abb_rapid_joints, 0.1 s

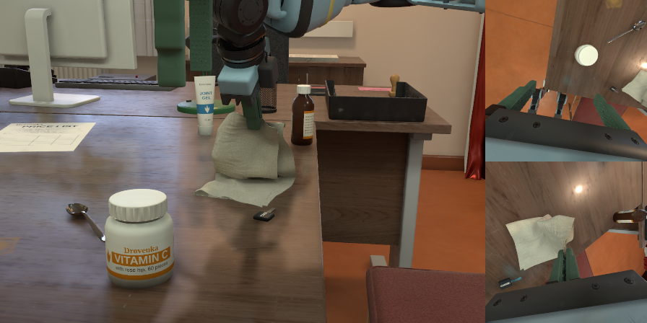R joints 138 66 -110 111 75 -106 55, 458 -460 113, -10 -49 -86, -19 -84 50, 3. L joints 138 0 -85 79 -77 98 -100, 482 -73 236, 0 0 -100, 0 -100 0, 110. Torso joints 306. Camera 378 409 283, 11 -96 -26, -99 -11 1
T_ROB_R: MoveAbsJ [137.7,66.2,-110.3,111.1,75.1,-105.9,54.9], vmax, fine, tool0;
T_ROB_R: g_MoveTo 2.6;
T_ROB_L: MoveAbsJ [138.0,-0.2,-84.7,78.6,-76.8,97.9,-99.6], vmax, fine, tool0;
T_ROB_L: g_MoveTo 110.0;
Set_torso [306.0];

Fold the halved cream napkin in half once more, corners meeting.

T_ROB_R: MoveAbsJ [139.4,62.4,-115.3,111.0,71.7,-110.3,57.9], vmax, fine, tool0;
T_ROB_R: g_MoveTo 5.0;
T_ROB_L: MoveAbsJ [138.1,-0.2,-84.6,78.6,-76.7,98.0,-99.6], vmax, fine, tool0;
Set_torso [305.0];
